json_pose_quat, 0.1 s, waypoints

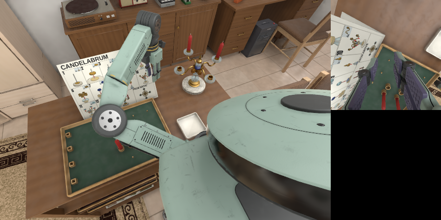R 660 69 213, 0 0 -100, -84 -54 1, 32. Base. Camera 112 205 763, 52 -19 -83, -33 -94 2
{"arm": {"position": [0.660, 0.069, 0.213], "rotation": [0.003, 0.877, -0.481, -0.001], "gripper": 0.032}, "base": [0.000, 0.000, 0.000]}

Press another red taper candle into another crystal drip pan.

{"arm": {"position": [0.632, 0.118, 0.205], "rotation": [0.010, 0.876, -0.481, -0.013]}}
